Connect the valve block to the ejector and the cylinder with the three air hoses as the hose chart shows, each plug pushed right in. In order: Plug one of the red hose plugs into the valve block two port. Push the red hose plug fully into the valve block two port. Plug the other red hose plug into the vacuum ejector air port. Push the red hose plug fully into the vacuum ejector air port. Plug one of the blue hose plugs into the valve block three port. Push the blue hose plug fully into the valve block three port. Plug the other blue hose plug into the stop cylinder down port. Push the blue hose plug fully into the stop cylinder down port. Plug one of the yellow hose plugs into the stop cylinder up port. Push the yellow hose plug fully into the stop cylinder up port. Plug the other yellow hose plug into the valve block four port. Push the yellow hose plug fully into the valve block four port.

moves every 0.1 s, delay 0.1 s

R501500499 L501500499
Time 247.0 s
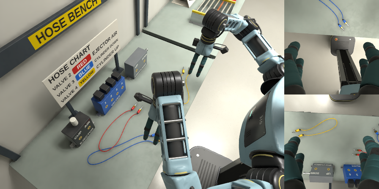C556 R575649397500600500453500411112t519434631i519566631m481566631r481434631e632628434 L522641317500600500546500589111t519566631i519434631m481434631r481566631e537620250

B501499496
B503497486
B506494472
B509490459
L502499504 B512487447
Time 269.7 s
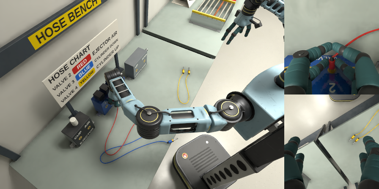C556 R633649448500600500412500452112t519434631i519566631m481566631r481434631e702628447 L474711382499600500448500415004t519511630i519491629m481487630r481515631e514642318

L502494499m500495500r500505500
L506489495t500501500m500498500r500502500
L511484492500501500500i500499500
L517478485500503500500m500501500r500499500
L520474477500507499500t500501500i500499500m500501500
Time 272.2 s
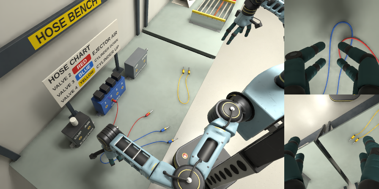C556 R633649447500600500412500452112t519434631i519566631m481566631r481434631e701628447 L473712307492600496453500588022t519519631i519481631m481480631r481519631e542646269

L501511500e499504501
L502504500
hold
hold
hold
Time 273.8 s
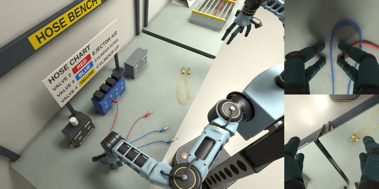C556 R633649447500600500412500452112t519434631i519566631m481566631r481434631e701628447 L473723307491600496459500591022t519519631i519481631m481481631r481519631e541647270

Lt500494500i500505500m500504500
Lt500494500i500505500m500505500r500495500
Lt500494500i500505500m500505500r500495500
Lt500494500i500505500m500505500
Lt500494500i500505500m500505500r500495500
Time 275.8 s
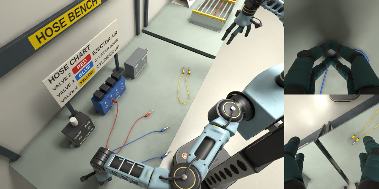C556 R634649448500600499412500452112t519434631i519566631m481566631r481434631e702628447 L460723285483598490446500584000t519504632i519494634m481494632r481505632e540648271

L481501466496495505500
L481501466497494504500
L481501466496494504500
L481501466496494504500
L482501468496495505500
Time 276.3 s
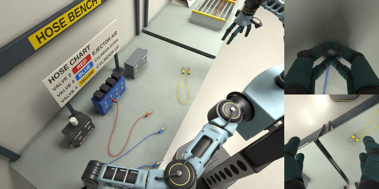C556 R633649448500600500412500452112t519434631i519566631m481566631r481434631e701628447 L452722270479597484439500579000t519504633i519494634m481494632r481504632e536649275

L486501474497496504500
L490502481498497503500t500488494i500519490m500515492r500484492
L495502489t500495496i500511493m500508495r500492495
Lt500507498i500497497m500495498r500506498
Lt500516499i500487498m500487499r500515499
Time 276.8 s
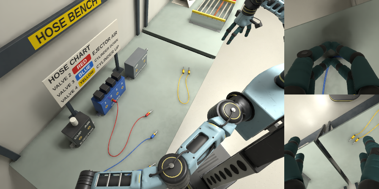C556 R633649448500600500412500452112t519434631i519566631m481566631r481434631e701628447 L446722262477595481435500576000t519505632i519494633m481493631r481505632e533649278

Li500485499m500486500r500517500
Li500488500m500486501r500517501
Lt500504500m500488501r500514501
Lm500490501r500511501
hold
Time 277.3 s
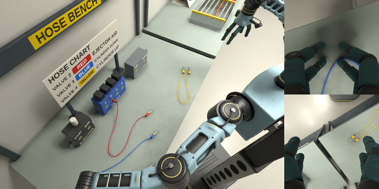C556 R633649447500600500412500452112t519434631i519566631m481566631r481434631e701628447 L446722262476595480435500576024t519520631i519480631m481479630r481522630e533649278

L501499499
L501498499
L501494499m500498501r500502501
L502489501m500501501r500500501
L505480505501498499500m500504500r500495500e504498495
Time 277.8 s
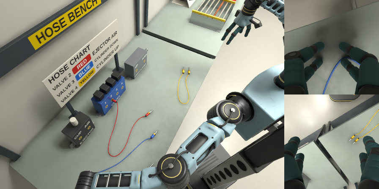C556 R633649447500600500412500452112t519434631i519566631m481566631r481434631e701628447 L446722261476595480435500576025t519521631i519479631m481474631r481527631e533648277

L509472510502497498500m500505500r500494500e507496492
L513464519504494495500e508494493
L516462523506493494500
L513472519
L508486510503497497500
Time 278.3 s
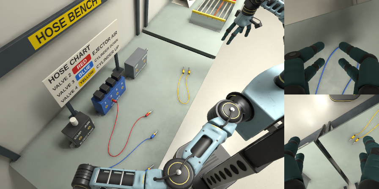C556 R633649447500600500412500452112t519434631i519566631m481566631r481434631e701628447 L450708268482597483430500572025t519521631i519479631m481479631r481522631e537646273

L503496503
hold
hold
L503489501t500506500i500495500m500495500r500505500
L505479505t500517500i500483500m500483500r500517500
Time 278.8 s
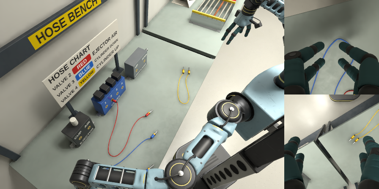C556 R633649447500600500412500452112t519434631i519566631m481566631r481434631e701628447 L451707269485598485429500570026t519521631i519479631m481479631r481521631e536646274

L513476518
L523481533e512499489
L533488550500500499500e517501487
L540494561e515502489
L544497569501500498500e510501493
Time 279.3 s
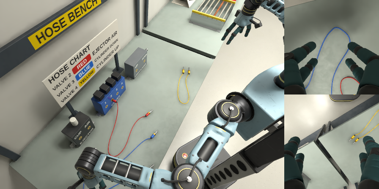C556 R633649447500600500412500452112t519434631i519566631m481566631r481434631e701628447 L459699282484597484429500571058t519538631i519463631m481463631r481538631e542645269

L546499571502500498500e504499497
L546499571e500500500
L546500570502500498500e493501505
L546499570e487500509
L546499571e481500514
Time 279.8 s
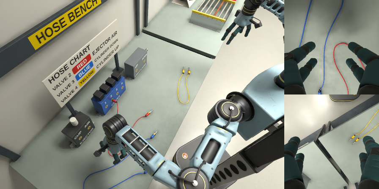C556 R633649447500600500412500452112t519434631i519566631m481566631r481434631e701628447 L479698313485598485429500570059t519538631i519462631m481462631r481538631e542645269

L547498571502500498500e474500522
L546498572e470498526
L546498571502500498500e466497534
L546497571e463496542
L545498568501500498500
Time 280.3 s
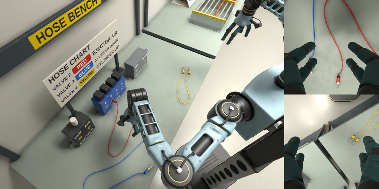C556 R633649447500600500412500452112t519434631i519566631m481566631r481434631e701628447 L499697344486598486429500570059t519538631i519462631m481462631r481538631e529644281

L541501562501500498500
L531513546
L521524530
L511527514
L506522506
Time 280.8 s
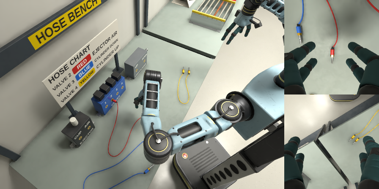C556 R633649448500600500412500452112t519434631i519566631m481566631r481434631e702628447 L513702366487598486429501570059t519538631i519462631m481462631r481538631e519643297

L503513501
hold
hold
L501499500
hold
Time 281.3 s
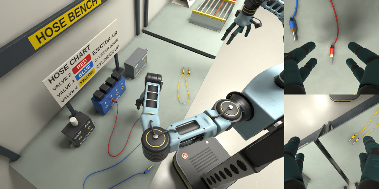C556 R633649447500600500412500452112t519434631i519566631m481566631r481434631e702628447 L513707367488598487429500570059t519538631i519462631m481462631r481538631e519643298

L501501500t500494500i500506500m500506500r500494500
L500510499501500500500t500488500i500512500m500512500r500488500
L500521499t500488500i500512500m500512500r500488500
L499528499t500488500i500512500m500512500r500488500
L500530499t500498499i500502499m500503499r500497499
L500525499501501500500t500495499i500508498m500508498r500492498
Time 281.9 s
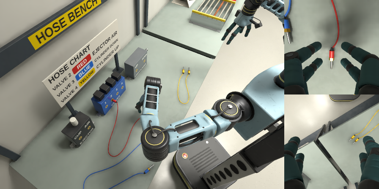C556 R633649447500600500412500452112t519434631i519566631m481566631r481434631e702628447 L513716367488598488429500570031t519523631i519476631m481476631r481525631e519644299

L502520499t500495500i500505500m500505500r500494500
L501514499t500496500i500504500r500496500
L501511499t500500501i500500501m500500501r500500501
L500509499t500497499i500505499m500505499r500495499
L501508499t500499500i500499500m500501500r500499500
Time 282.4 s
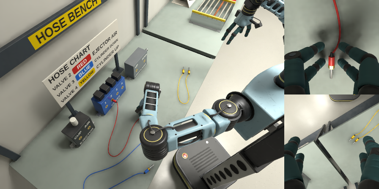C556 R633649447500600500412500452112t519434631i519566631m481566631r481434631e702628447 L513723367488599488430500571023t519520631i519480631m481480631r481520631e518645300

Lt500496499i500505499m500506499r500495499
Lt500494498i500509497m500510497r500491497
Lt500494498i500510497m500511497r500489497
Lt500494498i500510497m500511497r500489497
Lt500496499i500507498
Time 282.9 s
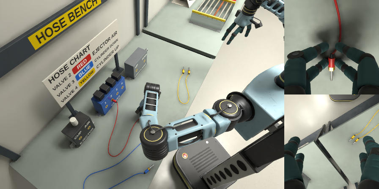C556 R633649448500600500412500452112t519434631i519566631m481566631r481434631e701628447 L513724367488599489430500571006t519512629i519490628m481487629r481513629e518645300

L500502499t500496499m500509497r500492497
Lm500509497r500492497
Lt500499500
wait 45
L500501499
L500500499
hold
L500498499
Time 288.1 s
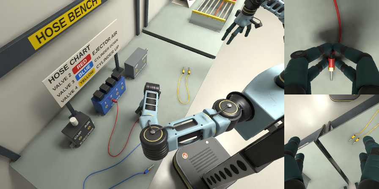C556 R633649448500600500412500452112t519434631i519566631m481566631r481434631e701628447 L513724367488599489430500571000t519509628i519494627m481488629r481513629e518645300

L500495500
L500490500
L501485500
L502480499
L502477499
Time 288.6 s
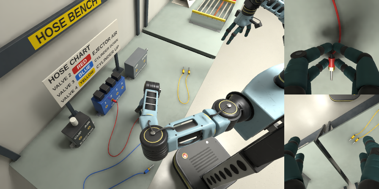C556 R633649447500600500412500452112t519434631i519566631m481566631r481434631e701628447 L513719367488599489430500571000t519509628i519494627m481488629r481513629e519644299

L501479499
hold
hold
hold
hold
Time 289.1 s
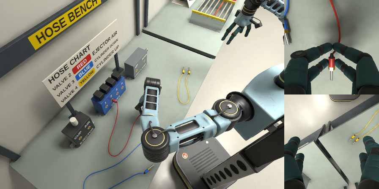C556 R633649448500600500412500452112t519434631i519566631m481566631r481434631e701628447 L513714367488599489430500571000t519509628i519494627m481488629r481513629e519644298

hold
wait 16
L502491498500496500500
L501482497500492500500
L497473494500485500500
L492470490500479500500
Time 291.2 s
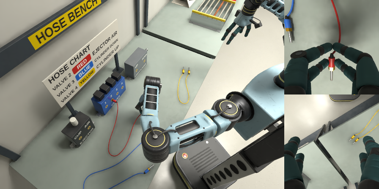C556 R633649447500600500412500452112t519434631i519566631m481566631r481434631e702628447 L512709366489599488424500565000t519509628i519494627m481488629r481513629e520643297

L481478483500473500500
L472489475500469500500
L466497471500466500500
L465500469500465500500
Re499499500 L464501470500465500500e506503489
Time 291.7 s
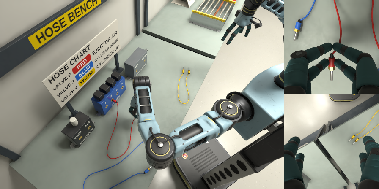C556 R633649447500600500412500452112t519434631i519566631m481566631r481434631e702628447 L501704356497599485403500523000t519509628i519494627m481488629r481513629e523642291

L464502470500465500500
L464502471500466501500
L464502471500465501500
L464501471500465501500
L464501472500465501500
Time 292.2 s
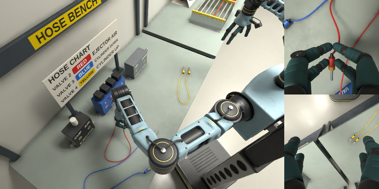C556 R633649447500600500412500452112t519434631i519566631m481566631r481434631e702628447 L484705343506599486405501469000t519509628i519494627m481488629r481513629e524643288

L464501472500466501500
L464502473500466502500
L464503476500467502500
L464504480500469502500
L465508491500474501500
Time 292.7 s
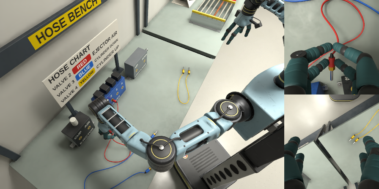C556 R633649447500600500412500452112t519434631i519566631m481566631r481434631e702628447 L468706332511599491433501426000t519509628i519494627m481488629r481513629e522643291

L468512501500481501500
L475512508499488502500
L483509509499493502500
L492505506
hold
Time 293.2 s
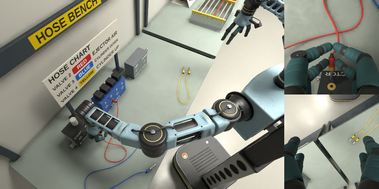C556 R633649448500600500412500452112t519434631i519566631m481566631r481434631e702628447 L457711334513599492449500414000t519509628i519494627m481488629r481513629e517644303

hold
hold
hold
hold
hold
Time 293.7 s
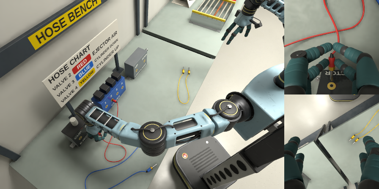C556 R633649447500600500412500452112t519434631i519566631m481566631r481434631e702628447 L457711334512599492449499414000t519509628i519494627m481488629r481513629e517644303

hold
L502498500
hold
hold
hold
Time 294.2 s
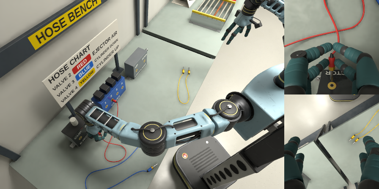C556 R633649447500600500412500452112t519434631i519566631m481566631r481434631e702628447 L457711334512599492449499414000t519509628i519494627m481488629r481513629e517644303

hold
hold
hold
hold
hold
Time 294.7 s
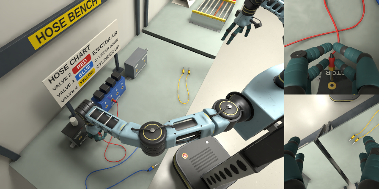C556 R633649447500600500412500452112t519434631i519566631m481566631r481434631e702628447 L457711334512599492449499414000t519509628i519494627m481488629r481513629e517644303

hold
hold
hold
hold
L498499501501500500500
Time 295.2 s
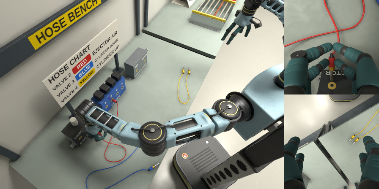C556 R633649447500600500412500452112t519434631i519566631m481566631r481434631e702628447 L457711334512599492449499414000t519509628i519494627m481488629r481513629e517644303

L495498502501499500500t500499499i500502499m500509496r500490496
L493498503
L493498503
L494498504t500499500e495497513
L495498504
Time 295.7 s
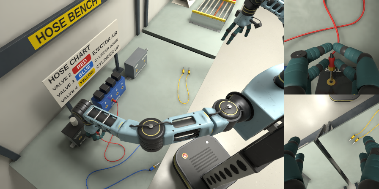C556 R633649447500600500412500452112t519434631i519566631m481566631r481434631e702628447 L454711335513599493449500414000t519509628i519494627m481488629r481513629e516644308

L495498504
L495499503
hold
L499499501
hold
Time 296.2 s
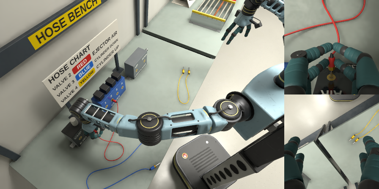C556 R633649448500600500412500452112t519434631i519566631m481566631r481434631e702628447 L451711337512599493449500414000t519509628i519494627m481488629r481513629e515644312

hold
hold
hold
hold
hold
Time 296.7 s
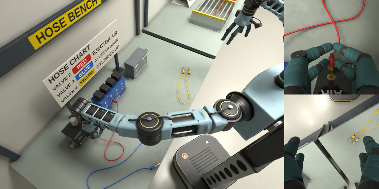C556 R633649447500600500412500452112t519434631i519566631m481566631r481434631e702628447 L451711337512599493449500414000t519509628i519494627m481488629r481513629e515644312

hold
hold
hold
hold
hold
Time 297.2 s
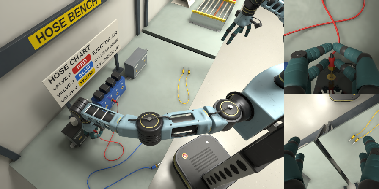C556 R633649447500600500412500452112t519434631i519566631m481566631r481434631e702628447 L451711337512599493449500414000t519509628i519494627m481488629r481513629e515644312

hold
hold
L500498500
L498498501501500501500t500494497i500509495m500517492r500483492
L497498503501500502500t500489494i500516490m500525486r500475486
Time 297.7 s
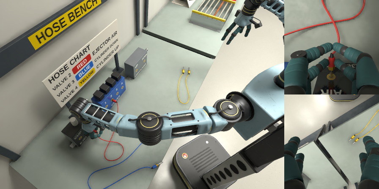C556 R633649447500600500412500452112t519434631i519566631m481566631r481434631e702628447 L451710337512599493449500414000t519508628i519495626m481488629r481512629e515644313

L496499503502500503500t500489494i500516490
L497499503i500515491m500525486
Li500514492
Lt500495498i500509496m500518491r500482491
L501499500501500501500t500503502i500497502m500505498r500495498
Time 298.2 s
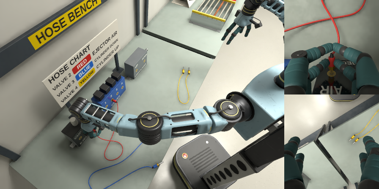C556 R633649447500600500412500452112t519434631i519566631m481566631r481434631e702628447 L450710338510599495449501414000t519507627i519496626m481489629r481512629e515644313

L502500498502500503500t500509504i500488505m500495502r500504502
L504500497503501506500t500509503i500488505m500494502r500505502
L506501496504501507500m500494502r500505502
L508501496504501507500t500503501
L507501497503501505500m500499500r500501500
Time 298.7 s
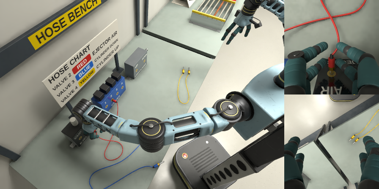C556 R633649447500600499412500452112t519434631i519566631m481566631r481434631e702628447 L451711337502600499448500414016t519516631i519484631m481483631r481517631e517643303

hold
Li500499500
hold
L501499499
hold
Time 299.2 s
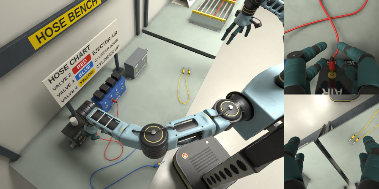C556 R633649448500600500412500452112t519434631i519566631m481566631r481434631e702628447 L451711337500600500448500415017t519517631i519483631m481483631r481517631e518643301

hold
hold
L502498499
hold
hold
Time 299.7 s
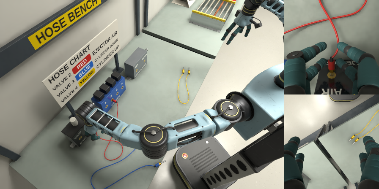C556 R633649447500600500412500452112t519434631i519566631m481566631r481434631e702628447 L452711337500600500448500415017t519517631i519483631m481483631r481517631e518643300

L501499499
hold
hold
hold
hold
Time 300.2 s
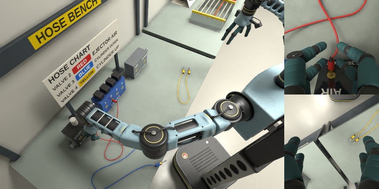C556 R633649447500600500412500452112t519434631i519566631m481566631r481434631e702628447 L451711337500600500448500415017t519517631i519483631m481483631r481517631e518643301

hold
hold
hold
hold
hold
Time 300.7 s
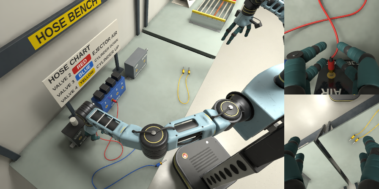C556 R633649447500600500412500452112t519434631i519566631m481566631r481434631e702628447 L451711337500600500448500415017t519517631i519483631m481483631r481517631e518643301

hold
Lt500495500i500505500m500505500r500496500
hold
L501499500t500495500i500505500r500496500
Lt500495500i500505500m500501500r500495500
Lt500495500i500505500m500499500r500501500
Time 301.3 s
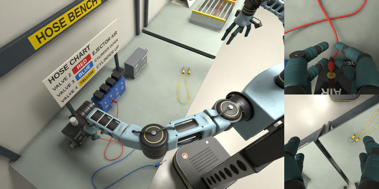C556 R633649447500600500412500452112t519434631i519566631m481566631r481434631e702628447 L451711337500600500448500415008t519512631i519488631m481486631r481514631e518643301

Lt500494500i500505500r500501500
Lt500494500i500505500
Lt500494500i500505500m500501500
Lt500494500i500505500
Lt500494499i500507499
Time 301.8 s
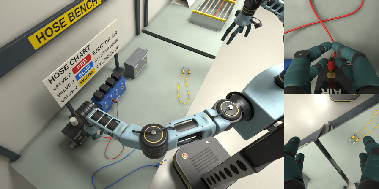C556 R633649447500600500412500452112t519434631i519566631m481566631r481434631e702628447 L451711337500600500448500415000t519506632i519492632m481485631r481514631e518643301

Lt500496498i500504498m500503499r500498499
Lt500489494i500516492m500514495r500486495
Lt500480488i500529482m500527486r500473487
L501499500t500472481i500539470m500538475r500463476
Lt500471480i500541467m500539472r500462473
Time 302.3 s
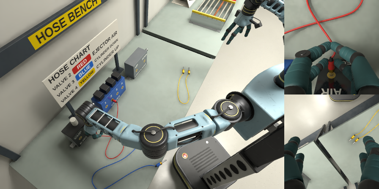C556 R633649447500600500412500452112t519434631i519566631m481566631r481434631e702628447 L451711337500600500448500415000t519503631i519493632m481487631r481511630e518643301

L500499501
L499499501
L497499502
L495499503
L494499504
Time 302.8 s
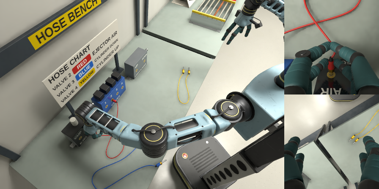C556 R633649447500600500412500452112t519434631i519566631m481566631r481434631e702628447 L451711337500600500448500415000t519503631i519493632m481488631r481511630e517643302

L493499505
L493499506
L492500506
L492500506
L493499506
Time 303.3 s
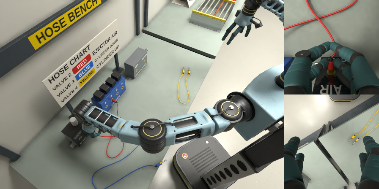C556 R633649447500600500412500452112t519434631i519566631m481566631r481434631e702628447 L448711338501600500448500415000t519503631i519493632m481488631r481511630e516643306

L493499505
L494499505
hold
hold
hold
L497500503
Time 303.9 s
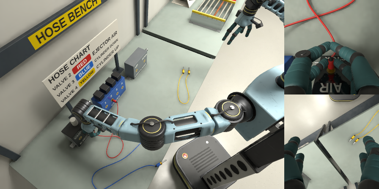C556 R634649447500600500412500452112t519434631i519566631m481566631r481434631e702628447 L448711338501600500448500415000t519503631i519493632m481488631r481511630e516644309

L499500501t500473481i500540468m500538473r500464474
L501500501t500482488i500530479m500530482r500472483
L501500501t500501496i500508493m500511494r500491495
L501499501t500514500i500490499m500496500r500506501
Lt500514501i500488500m500493501r500508501
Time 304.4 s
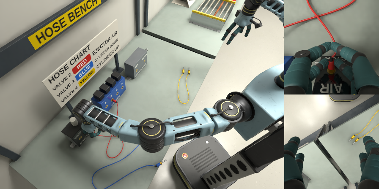C556 R633649447500600500412500452112t519434631i519566631m481566631r481434631e702628447 L448711339500600500448500415000t519507630i519493630m481487630r481513630e516643306

L501496500i500488501m500493500r500507500
L503493499m500495500r500505500
L506489496t500502500m500498500r500501500
L511486494
L517480489m500501500
